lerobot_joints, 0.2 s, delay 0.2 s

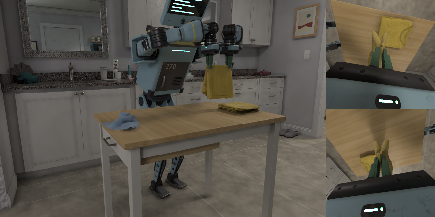R joints 121 25 -80 97 96 -101 -1, 490 -84 1021, 0 0 -100, -96 26 0, 8. L joints 122 17 -83 85 -85 100 143, 526 50 1021, 0 0 -100, 96 -27 0, 8. Torso joints 407. Base. Camera 1331 -1106 1017, -77 61 -18, 63 78 -1
{"right_j1.pos": 120.9, "right_j2.pos": 24.7, "right_j3.pos": -80.2, "right_j4.pos": 97.3, "right_j5.pos": 95.6, "right_j6.pos": -101.1, "right_j7.pos": -1.1, "right_grip.pos": 7, "left_j1.pos": 122.4, "left_j2.pos": 16.9, "left_j3.pos": -82.6, "left_j4.pos": 84.7, "left_j5.pos": -85.1, "left_j6.pos": 99.5, "left_j7.pos": 143.2, "left_grip.pos": 8, "t1.pos": 407.2, "forward.pos": 0.0, "left.pos": 0.0, "turn_left.pos": 0.0}

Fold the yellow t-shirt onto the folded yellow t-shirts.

{"right_j1.pos": 120.9, "right_j2.pos": 24.8, "right_j3.pos": -80.1, "right_j4.pos": 97.4, "right_j5.pos": 95.7, "right_j6.pos": -101.1, "right_j7.pos": -1.2, "right_grip.pos": 7, "left_j1.pos": 122.4, "left_j2.pos": 16.8, "left_j3.pos": -82.6, "left_j4.pos": 84.6, "left_j5.pos": -85.1, "left_j6.pos": 99.6, "left_j7.pos": 143.2, "left_grip.pos": 8, "t1.pos": 407.2, "forward.pos": 6.8, "left.pos": 14.3, "turn_left.pos": 1.2}
